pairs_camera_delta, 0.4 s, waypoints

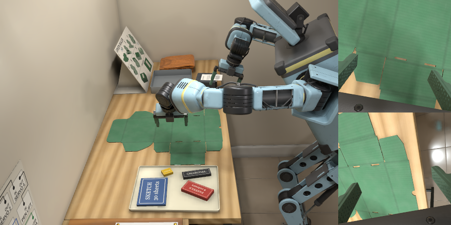R 259 -128 1836, -29 82 50, 96 28 9, 110. L 12 46 1637, 9 56 82, 100 -4 -9, 110. Base. Camera 970, -7 -87 -50

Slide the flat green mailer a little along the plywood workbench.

R: position x=+13 y=+63 z=-10 rotation rx=+0.3 ry=+0.2 rz=-0.4 grip=-46 | L: position x=+5 y=+30 z=+53 rotation rx=-0.4 ry=-0.3 rz=-0.3 grip=-23 | base forward=+0 left=+0 turn_left=+0.0
